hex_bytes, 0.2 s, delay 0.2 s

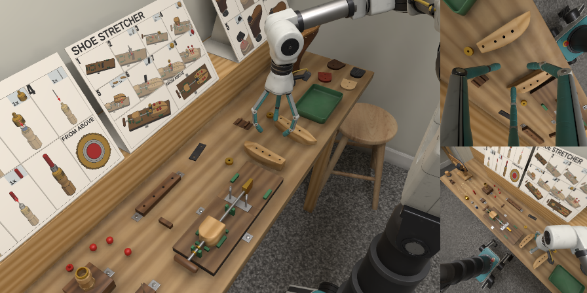R 164 758 877, 0 100 0, -24 0 -97, 69, tips 0 -41 199, 36 20 199, -35 20 199. Base. Camera 835, 0 69 72, 100 0 0

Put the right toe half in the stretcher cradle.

7AB6DB85A80F7F7AAA9A0800800800800800800800800800800800800
